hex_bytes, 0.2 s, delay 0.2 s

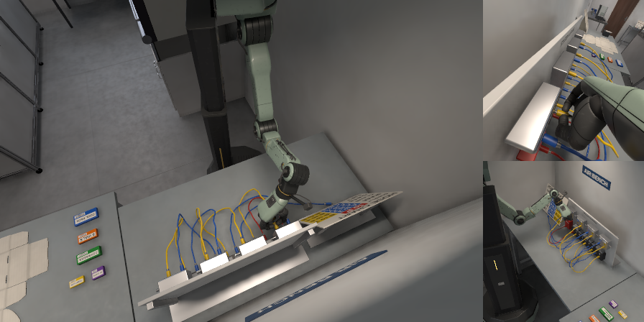R 122 921 217, 25 94 -25, -93 16 -34, 0, tips 22 44 128, 25 69 131, 8 54 76, -13 52 67. Base. Camera 1968, -1 87 48, 100 1 0

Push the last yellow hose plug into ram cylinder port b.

8117E37FB800800800FFF800800800800800800800800800800800800800800800
